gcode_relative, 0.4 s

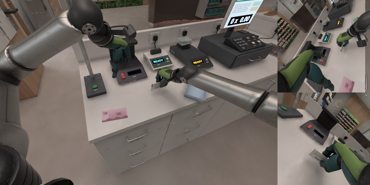R 644 138 986, 15 17 -97, 61 76 23, 4, tips 16 39 123, 21 58 124, 4 59 125, -12 56 122, -27 57 109. L 474 266 1174, 0 0 -100, -100 -3 0, 96, tips 15 12 123, 21 -106 124, 4 -106 125, -13 -107 122, -28 -104 102. Camera 123 33 1453, 63 29 -72, 41 -91 0

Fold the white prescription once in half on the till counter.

T1 G91 G1 X-20.7 Y-21.9 Z-4.7 A9.6 B-7.6 C-4.7 S0.6
T1 M100 (thumb) 0.1 1.2 -0.2
T1 M100 (index) 0.0 -1.9 0.2
T1 M100 (middle) 0.0 -1.8 0.0
T1 M100 (ring) 0.0 -1.8 0.0
T1 M100 (little) -0.1 -2.0 0.0
T2 G91 G1 X0.0 Y-0.1 Z0.0
